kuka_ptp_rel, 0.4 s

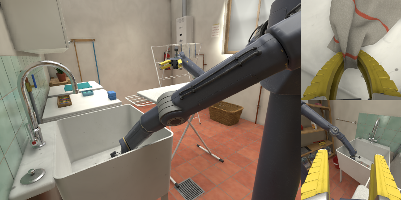R joints 31 31 10 95 153 -122 -9, 561 -291 571, 9 98 -17, 100 -9 0, 110. L joints 60 2 -136 25 119 -43 40, 699 178 15, 18 8 -98, -6 -99 -9, 24. Camera 284 725 679, 37 -88 -30, -93 -37 -6

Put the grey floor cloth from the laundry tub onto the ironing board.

L: GRIP(8.6)
